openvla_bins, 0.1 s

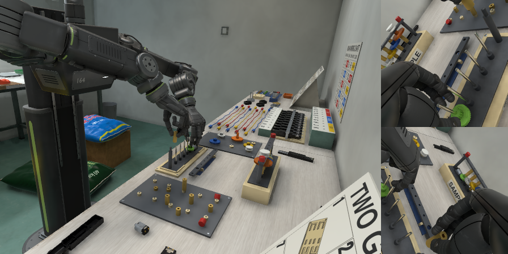R -44 17 720, -6 94 32, 99 2 13, 4, tips 13 30 104, 20 46 106, 5 48 105, -8 35 50, -18 34 45. L 0 47 856, -6 94 32, -57 -30 77, 19, tips 13 -24 104, 20 -55 106, 5 -55 105, -8 -33 55, -18 -33 50. Base. Camera 377, 6 -94 -33

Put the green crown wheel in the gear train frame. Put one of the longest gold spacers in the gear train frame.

128 127 131 129 130 128 0 128 128 128 128 128 128 128 128 128 128 128 128 128 128 128 129 123 126 128 128 128 60 128 128 128 128 128 128 128 128 128 128 128 128 128 128 128 128 128 128
